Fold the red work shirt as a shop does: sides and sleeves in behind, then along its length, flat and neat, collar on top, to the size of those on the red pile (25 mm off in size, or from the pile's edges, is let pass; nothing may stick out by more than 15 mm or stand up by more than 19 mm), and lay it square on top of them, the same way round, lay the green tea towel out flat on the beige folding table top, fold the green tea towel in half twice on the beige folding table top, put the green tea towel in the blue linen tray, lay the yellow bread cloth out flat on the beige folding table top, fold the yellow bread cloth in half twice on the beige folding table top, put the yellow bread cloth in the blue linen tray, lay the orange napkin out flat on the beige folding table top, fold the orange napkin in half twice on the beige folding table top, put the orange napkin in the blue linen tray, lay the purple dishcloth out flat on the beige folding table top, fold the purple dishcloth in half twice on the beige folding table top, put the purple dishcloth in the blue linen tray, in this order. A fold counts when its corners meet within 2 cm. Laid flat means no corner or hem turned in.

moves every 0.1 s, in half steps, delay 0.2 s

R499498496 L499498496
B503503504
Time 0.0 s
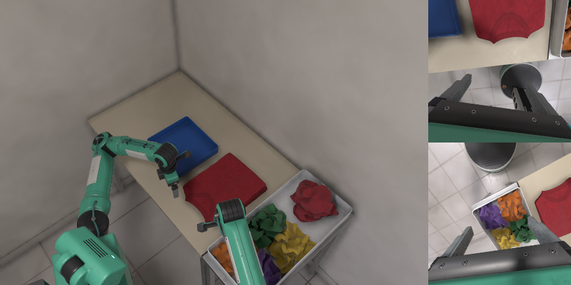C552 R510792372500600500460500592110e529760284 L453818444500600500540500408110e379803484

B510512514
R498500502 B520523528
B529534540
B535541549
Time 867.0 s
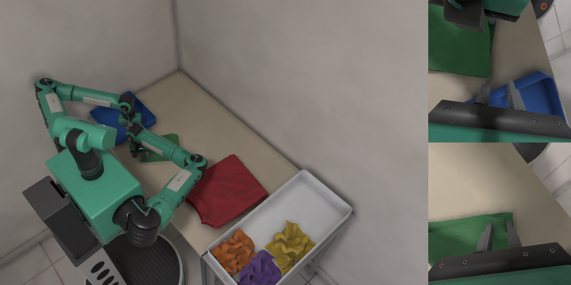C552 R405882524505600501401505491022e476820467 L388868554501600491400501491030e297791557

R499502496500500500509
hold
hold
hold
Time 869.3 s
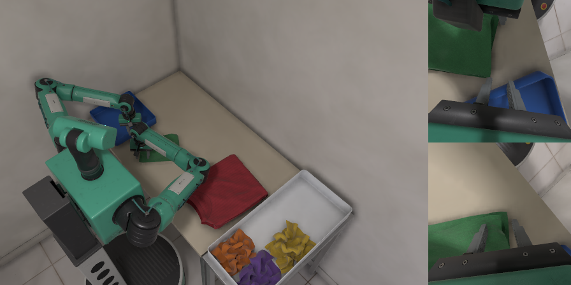C552 R402879524490599499401490492048e479822465 L388868554501600491400501491030e297791557

R500476498500500500500
R500482498500500500497
R500488498
hold
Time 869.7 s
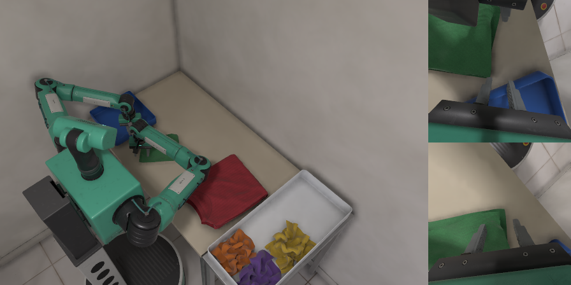C552 R402874523489599499401489492053e480820465 L388868554501600491400501491030e297791557

hold
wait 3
R505494495500504498500
R513486490500508498500 L502496498500500500504
R524476481499516496500e521498491 L502492498
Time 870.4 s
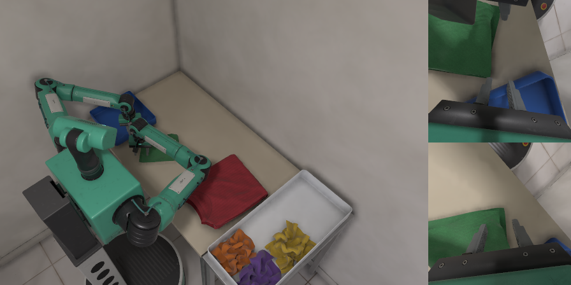C552 R402873524489599499401489492050e480819465 L388868554501600491400501491030e297791557

R535468473499524496500 L504490499
R544460468499532494500 L504490499
R550454467499536492500 L504488499
R552452465499538492500 L504488499
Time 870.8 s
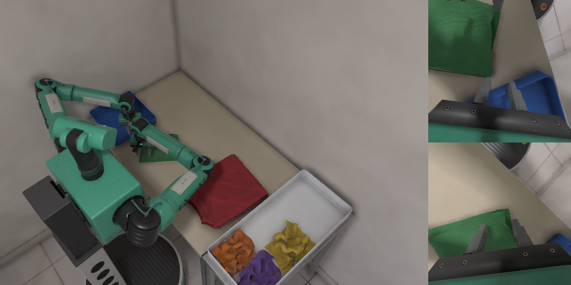C552 R406869520491600500400491503050e484819463 L389867554501600491400501491034e298791557

R552452465499538492500 L506490501
R556456466497536492500e537486477 L510492501502500502504e513492508
R558462466497536494500 L514492500
R560468466497538496500e548466469 L520492501502498500500
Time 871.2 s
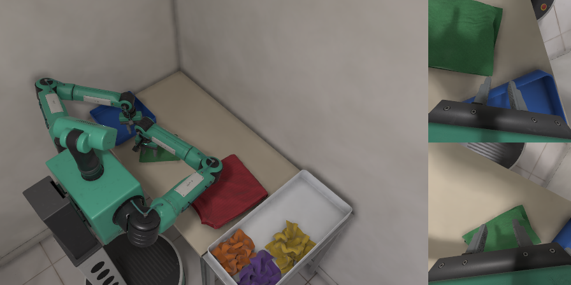C552 R418858513498600501405497532050e496814458 L390865555501600491400501491035e299790558

R562472467500538498500e554456466 L524494501502496500500
R564474469500538500500 L528496500504496499500
R566480469500538500500 L533498502504496501500
R568480468500538500500 L536496501504498501504
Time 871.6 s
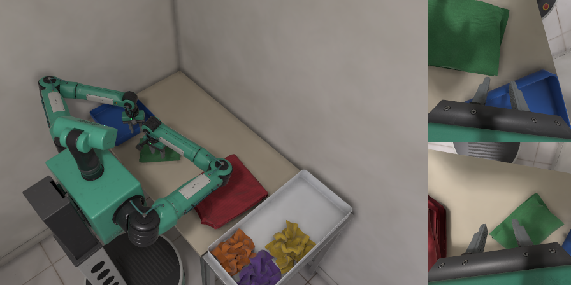C552 R431852507500600501418500557050e507808450 L394864555501600492401500489038e304790561

R568482468500538500500 L536498501504498499503
R568482468498538500500 L536498501504496499500
R569482470498538500500e541480446 L536498499504496499500
R569480472500538500500 L536498499504496501500
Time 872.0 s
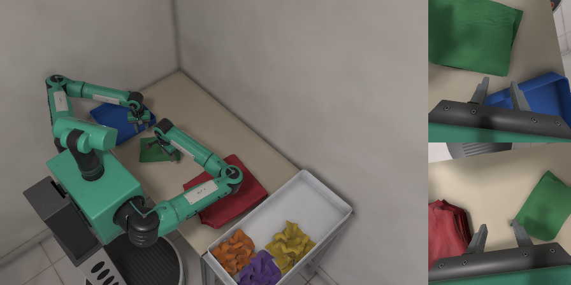C552 R444848501500600501434499575050e514807441 L401864556501600495401500488041e309791563

R569480470500536498500 L534498499504496501503
R568482468500536498500 L536500499504496499500
R568482468500538500500 L536500497504496499500
R568484465500540500500 L536500495
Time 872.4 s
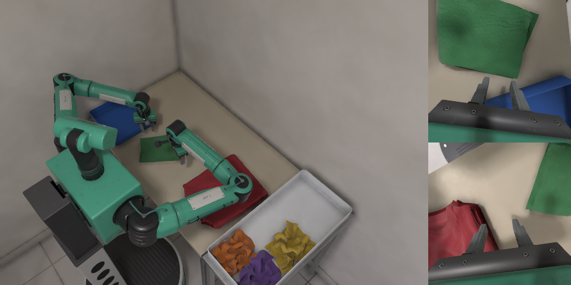C552 R460844495500600500460500592050e524803426 L410864556500600498401500484044e319791567

R568484463500538500500 L537502491502498500500
R569484458500538500500 L539506487
R569486456500538500500 L540508482
R570488452500538500500 L541510478
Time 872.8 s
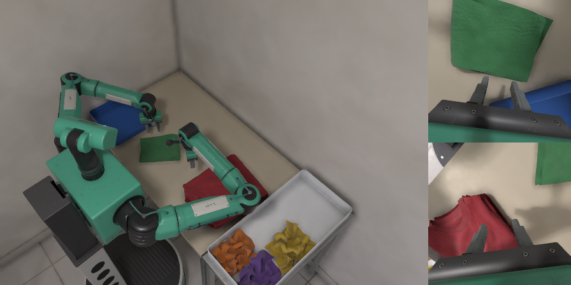C552 R473841489500600500484500599050e529802416 L416865556500600499402500483044e326792569

R570488452500538500500 L543512476
R570486452500538500500 L543514476
R568486452500538498500 L543514476e557506504
R566486451498538498500 L543514474
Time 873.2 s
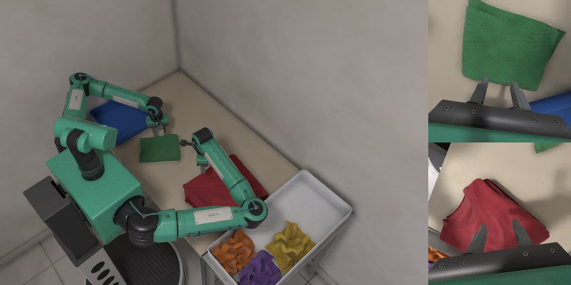C552 R487839480500600501512499599050e533800400 L425867552500600499402500482044e335794570

R566488451500538500500 L543512474
R568490452500538500500 L541514476
R566488453500536500500 L541512478502500500500
R559488458500532500500 L538510481
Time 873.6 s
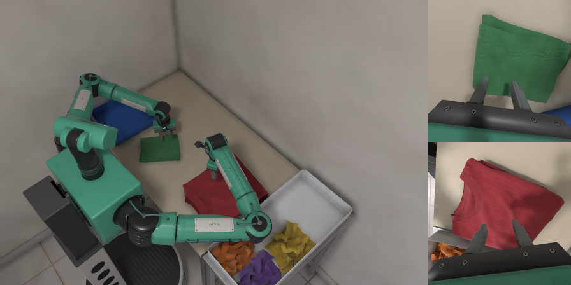C552 R502836470500600500539500592050e535798385 L434871547500600499402500482044e346795571

R551490463500528500500 L532510482
R537492473500522500500 L522506487
R520494485500514498500 L513504492
R507496493
